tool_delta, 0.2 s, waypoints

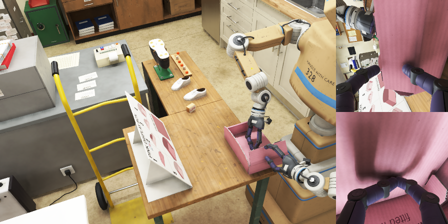R 281 1012 845, -21 83 -52, 43 -40 -81, 0, tips 0 2 142, 0 10 147. L 311 922 730, -44 30 85, 9 95 -30, 34, tips 0 24 145, 0 -27 146. Base. Camera 1026, -7 67 74, 99 10 0

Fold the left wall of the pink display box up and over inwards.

R504496505501501499500t500518488i500459472 L499518496494500501507t500506502i500500500 B500500500
